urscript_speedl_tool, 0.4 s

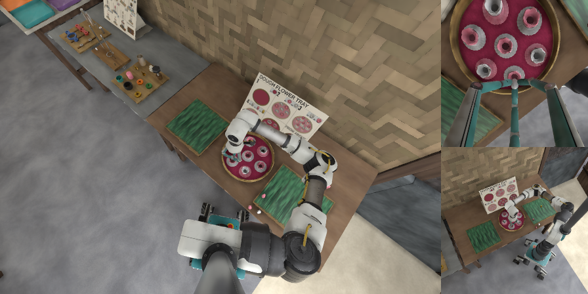R 65 991 366, 0 100 0, -45 0 -89, 13, tips 0 -12 201, 11 7 201, -11 7 201. Base. Camera 1076, 0 92 39, 100 0 0

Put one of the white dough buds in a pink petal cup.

speedl(in_tool([0.004, -0.002, 0.081, -0.02, 0.01, 0.00]), a=5)
rq_move(255)
set_thumb([0.000, 0.000, 0.000])
set_index([0.000, 0.000, 0.000])
set_middle([0.000, 0.000, 0.000])
set_base([0.000, 0.000, 0.000])
